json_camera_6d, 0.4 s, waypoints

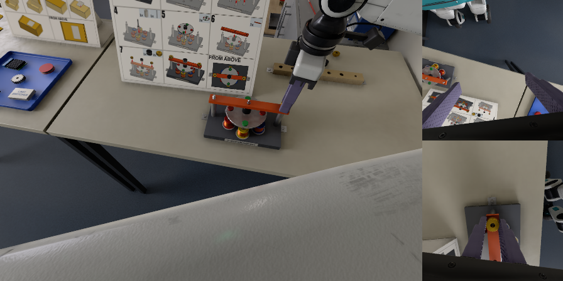R 201 -99 511, 0 50 87, -38 80 -46, 25. L -262 -166 127, 0 50 87, -97 21 -12, 128. Base. Head -14 60. Camera 510, 0 -50 -87
{"right": {"position": [0.201, -0.099, 0.511], "rotation": [0.923, 0.334, -0.191, -0.385, 0.800, -0.460], "gripper": 0.025}, "left": {"position": [-0.262, -0.166, 0.127], "rotation": [0.237, 0.842, -0.485, -0.972, 0.206, -0.118], "gripper": 0.128}, "base": [0.000, 0.000, 0.000], "head": [-0.237, 1.047]}

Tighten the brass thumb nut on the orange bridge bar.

{"right": {"position": [0.201, -0.098, 0.510], "rotation": [0.289, 0.831, -0.475, -0.957, 0.251, -0.144], "gripper": 0.000}, "left": {"position": [-0.262, -0.165, 0.126], "rotation": [0.237, 0.842, -0.485, -0.972, 0.206, -0.117], "gripper": 0.128}, "base": [0.000, 0.000, 0.000], "head": [-0.237, 1.047]}
